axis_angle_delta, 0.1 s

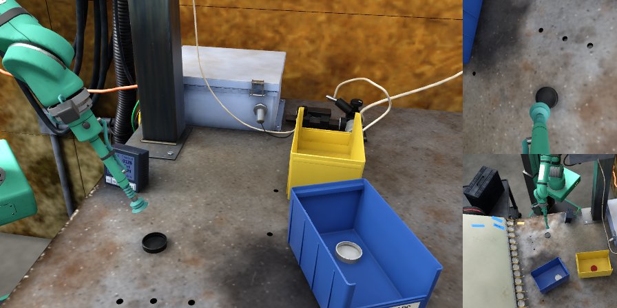R 317 -449 981, 32 -30 -90, -94 0 -33, 40. Camera 90 -1052 1473, 50 70 -51, 82 -58 1

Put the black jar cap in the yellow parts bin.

position: -1.0 0.0 -1.5; rotation: 0.68 0.64 -0.36 2.9
